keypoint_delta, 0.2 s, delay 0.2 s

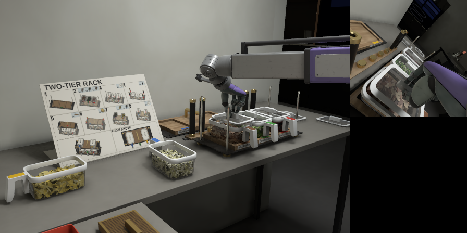R 223 340 1267, 9 100 1, 79 -8 61, 9, tips 14 35 122, 23 60 122, 5 58 123, -8 28 64, -17 31 57. Base. Camera 1274, 0 27 96, 100 0 0

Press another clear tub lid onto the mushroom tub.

R490507502507499507493500496t500518493i499493498m500489495r500500499l500500501
